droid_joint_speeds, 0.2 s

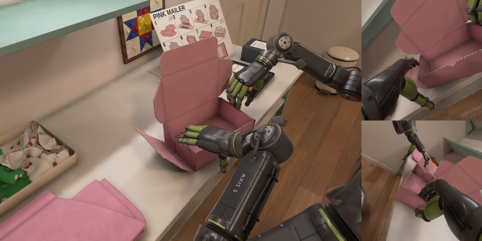R joints 30 39 -22 107 87 -78 -43, 436 -138 86, 6 25 -97, 20 95 26, 36, tips 15 21 124, 21 72 125, 4 72 125, -13 73 122, -28 74 109. L joints 36 39 -64 141 -2 -98 69, 397 114 75, 30 0 -95, -95 1 -30, 96, tips 15 13 121, 21 -115 116, 4 -119 116, -13 -119 114, -29 -116 93. Torso joints 342. Base. Camera 135 528 596, 50 -58 -64, -76 -65 0

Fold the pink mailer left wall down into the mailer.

[0.00, 0.00, 0.00, 0.00, 0.00, 0.00, 0.00, 0.61, 0.000, 0.000, 0.000, 0.000, 0.000, 0.000, -0.003, 0.005, 0.005, 0.000, 0.000, 0.000, 0.000, 0.000, 0.000, 0.18, 0.05, 0.16, -0.04, 0.07, 0.12, -0.12, 0.00, 0.000, 0.062, -0.017, 0.000, 0.007, 0.019, 0.001, 0.032, 0.032, 0.000, 0.051, 0.034, 0.005, 0.050, 0.040, 0.000, 0.000, 0.000, 0.00]
